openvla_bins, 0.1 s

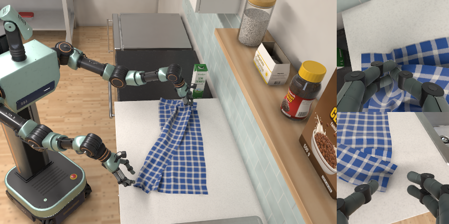R -161 281 1442, 64 64 42, -4 58 -81, 42, tips 0 -30 145, 12 29 146, -12 29 146. L 118 -53 1856, 38 62 68, -19 78 -60, 0, tips 0 5 145, 12 -5 147, -12 -7 145. Camera 2194, 9 -73 -68

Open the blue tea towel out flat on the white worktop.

128 128 128 128 128 128 85 128 128 128 128 128 128 128 128 128 126 126 127 126 129 129 1 128 128 128 128 128 128 128 128 128
